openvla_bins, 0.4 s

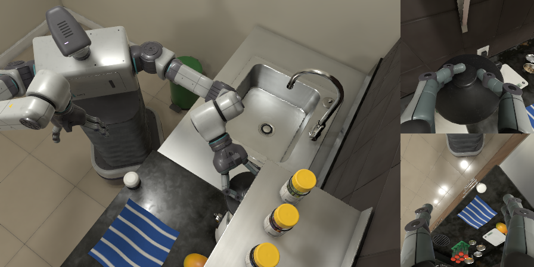R -368 5 918, -2 47 88, 98 -18 12, 126, tips 0 -75 146, 12 74 147, -12 74 147. L 134 163 800, 50 86 9, -86 51 -11, 31, tips 0 26 145, 12 -11 143, -12 -34 147. Camera 1192, 2 -47 -88

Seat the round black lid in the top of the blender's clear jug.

128 128 128 128 128 128 255 128 128 128 128 128 128 128 128 128 132 151 117 128 128 128 33 128 128 128 128 128 128 128 128 128
